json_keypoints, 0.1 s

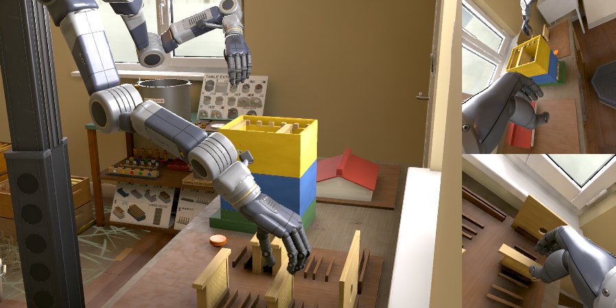R 560 -472 128, 6 4 -100, 97 -25 5, 29, tips 15 24 125, 21 68 126, 4 69 126, -12 70 122, -28 71 109. L 401 314 349, 0 0 -100, -23 97 -1, 33, tips 15 -23 125, 21 -71 125, 4 -71 125, -12 -71 121, -27 -73 109. Base. Camera 557 -1384 605, -9 95 -28, 100 9 -2
{"right": {"points": [552.5, -477.0, 248.1, 536.0, -466.0, 127.2, 583.8, -478.2, 129.7], "thumb": [14.9, 24.5, 124.6], "index": [21.0, 68.5, 125.8], "middle": [4.2, 69.3, 125.9], "ring": [-12.2, 69.5, 121.6], "little": [-27.5, 70.9, 109.1]}, "left": {"points": [400.8, 314.3, 468.8, 395.2, 339.4, 348.7, 407.3, 288.0, 349.0], "thumb": [14.9, -23.1, 124.7], "index": [21.0, -70.7, 125.4], "middle": [3.9, -71.2, 125.5], "ring": [-12.2, -71.4, 121.4], "little": [-27.3, -72.9, 109.4]}, "base": [0.0, 0.0, 0.000]}

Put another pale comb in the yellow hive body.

{"right": {"points": [551.7, -476.2, 239.8, 535.3, -465.3, 118.8, 583.0, -477.5, 121.3], "thumb": [15.1, 23.7, 124.6], "index": [21.0, 68.4, 125.9], "middle": [4.3, 69.9, 125.9], "ring": [-12.2, 69.6, 121.6], "little": [-27.9, 70.2, 109.1]}, "left": {"points": [400.9, 314.4, 468.8, 395.2, 339.3, 348.6, 407.3, 288.2, 349.0], "thumb": [15.0, -23.1, 124.8], "index": [20.9, -70.8, 124.7], "middle": [3.9, -71.3, 125.5], "ring": [-12.2, -71.5, 121.4], "little": [-27.4, -73.0, 109.4]}, "base": [0.0, 0.1, 0.000]}
